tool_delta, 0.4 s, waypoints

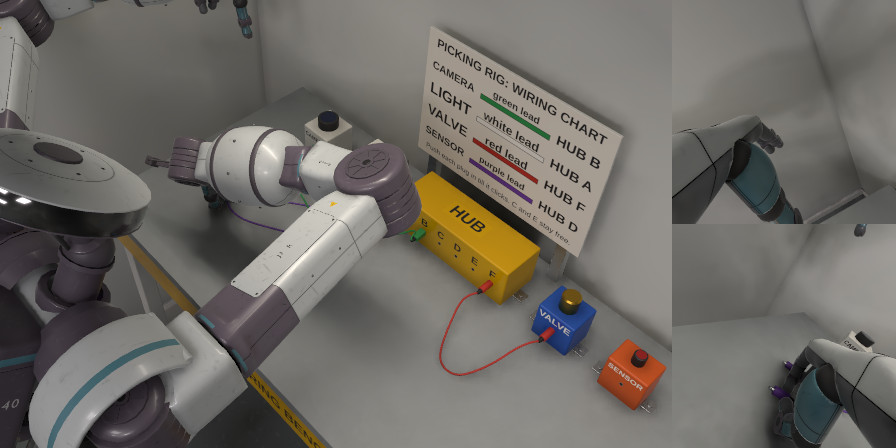R -250 1210 1173, 0 100 0, 41 -1 91, 0, tips 24 43 132, 27 71 134, 9 54 79. L -243 932 1465, 1 100 1, 66 0 -75, 119, tips 22 14 152, 30 -130 154, 6 -130 154. Base. Camera 1209, 0 74 67, 100 0 0

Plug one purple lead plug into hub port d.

R487460451501500512500t501507497i501493497m500502499 L500500500i500500500m500500500
